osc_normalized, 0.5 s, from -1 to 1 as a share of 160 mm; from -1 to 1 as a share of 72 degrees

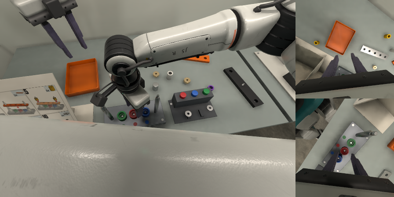R 313 73 75, 0 -1 -100, 71 71 0, 52. L 471 295 204, -1 -1 -100, 82 -57 -1, 52. Base. Head 5 62. Camera 134 6 505, 47 4 -88, 9 -100 0

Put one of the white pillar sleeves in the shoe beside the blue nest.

[0.441, -0.291, 0.344, 0.004, -0.002, 0.001, 0.22, 0.042, 0.026, -0.032, 0.000, 0.000, 0.000, 0.19, 0.000, 0.000, 0.000, 0.000, 0.000]
